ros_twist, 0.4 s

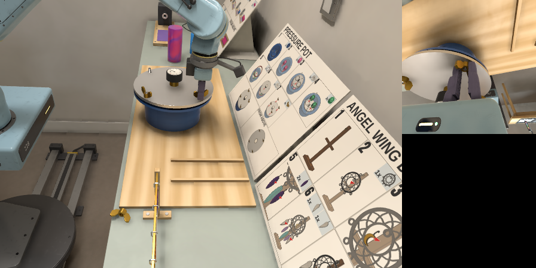R 655 -24 135, 0 0 -100, -8 -100 0, 13. Base. Camera 565 -737 549, 11 79 -60, 99 -8 8

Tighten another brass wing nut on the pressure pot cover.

twist: {linear: {x: 0.000, y: -0.002, z: 0.000}, angular: {x: 0.00, y: 0.00, z: -0.15}}
gripper: {position: 0.000}
cmd_vel: {linear: {x: 0.000, y: 0.000}, angular: {z: 0.000}}
